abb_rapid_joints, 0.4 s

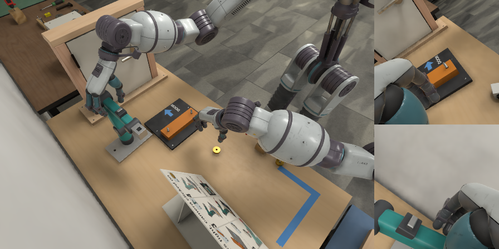R joints 53 17 -27 85 33 -80 1, 819 -97 995, -1 0 -100, 90 43 -1, 56, tips 22 20 153, 30 96 155, 6 96 154. L joints 23 33 -31 117 53 -74 -27, 496 72 853, 0 0 -100, -36 93 0, 70, tips 22 -13 153, 30 -103 155, 6 -103 155. Torso joints 554. Base. Camera 736 520 1577, -18 -58 -80, -93 38 -6
T_ROB_R: MoveAbsJ [52.6,16.7,-26.8,85.3,32.8,-79.9,1.2], vmax, fine, tool0;
T_ROB_R: g_MoveTo 56.1;
T_ROB_R: Set_thumb [21.6,19.9,153.4];
T_ROB_R: Set_index [29.7,96.3,154.6];
T_ROB_R: Set_middle [5.7,96.4,154.0];
T_ROB_L: MoveAbsJ [23.0,33.1,-31.2,117.0,53.0,-74.0,-26.9], vmax, fine, tool0;
T_ROB_L: g_MoveTo 69.8;
T_ROB_L: Set_thumb [21.6,-12.7,153.1];
T_ROB_L: Set_index [29.6,-102.8,154.6];
T_ROB_L: Set_middle [5.7,-103.1,154.7];
Set_torso [554.4];
Set_base [0.0,0.0,0.0];

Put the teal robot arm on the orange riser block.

T_ROB_R: MoveAbsJ [52.5,16.7,-26.8,85.2,32.7,-79.6,1.1], vmax, fine, tool0;
T_ROB_R: g_MoveTo 46.2;
T_ROB_R: Set_thumb [21.6,25.9,153.4];
T_ROB_R: Set_index [29.7,91.1,154.6];
T_ROB_R: Set_middle [5.7,92.4,154.0];
T_ROB_L: g_MoveTo 69.9;
T_ROB_L: Set_thumb [21.6,-12.5,153.2];
T_ROB_L: Set_index [29.5,-103.3,154.6];
T_ROB_L: Set_middle [5.8,-103.6,154.8];
